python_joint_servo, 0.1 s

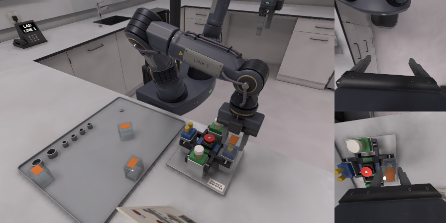R joints 46 29 46 83 -42 78 91, 481 -385 1028, 0 0 -100, 100 8 0, 43. L joints -45 8 -13 85 -15 98 31, 356 125 1225, 0 0 -100, 0 100 0, 110. Torso joints 529. Base. Camera 584 -817 1471, -50 60 -62, 78 63 -2
right.servo_j([0.803, 0.514, 0.808, 1.443, -0.732, 1.365, 1.590])
right.gripper.move(0.043)
left.servo_j([-0.786, 0.131, -0.223, 1.491, -0.268, 1.710, 0.550])
left.gripper.move(0.110)
torso.move(0.529)
base.move(0.000, 0.000, 0.000)

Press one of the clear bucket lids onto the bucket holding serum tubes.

right.servo_j([0.800, 0.508, 0.807, 1.441, -0.730, 1.370, 1.589])
right.gripper.move(0.033)
left.servo_j([-0.787, 0.129, -0.223, 1.491, -0.268, 1.711, 0.551])
